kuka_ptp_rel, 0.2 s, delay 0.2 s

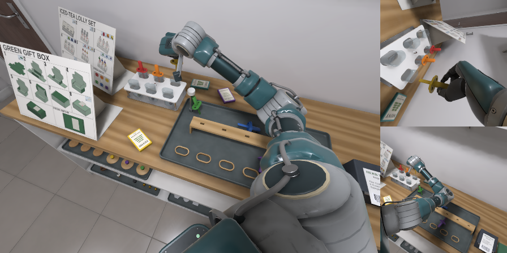R joints 43 52 -28 100 33 -66 -22, 658 -349 1091, 42 -56 -71, 82 57 4, 5, tips 16 32 124, 16 60 125, 6 45 64, -10 42 57, -22 41 52. Torso joints 768. Base. Head -34 54. Camera 114 -46 1479, 48 -33 -82, -57 -82 0

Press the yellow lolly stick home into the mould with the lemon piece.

PTP_REL {A1 -0.66, A2 -0.24, A3 -0.18, A4 -0.42, A5 -0.63, A6 0.88, A7 0.24}
GRIP(0.0)
SET_thumb({thumb_x 0.3, thumb_y -1.1, thumb_z 0.0})
